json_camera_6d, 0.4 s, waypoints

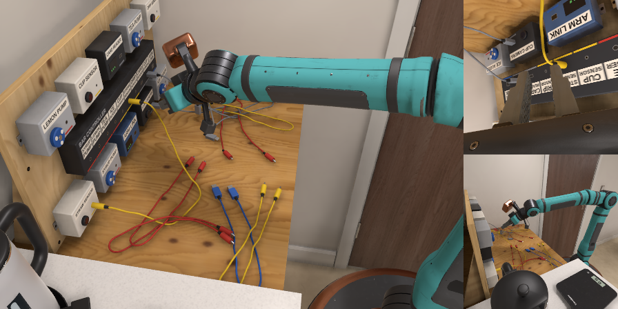R -146 -123 1008, -56 11 82, -70 47 -54, 22. Camera 738, -1 -76 -65
{"arm": {"position": [-0.146, -0.123, 1.008], "rotation": [0.443, 0.877, 0.188, -0.699, 0.469, -0.539], "gripper": 0.022}}

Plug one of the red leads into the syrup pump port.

{"arm": {"position": [-0.132, -0.091, 1.022], "rotation": [0.173, 0.982, 0.080, -0.965, 0.185, -0.187], "gripper": 0.022}}
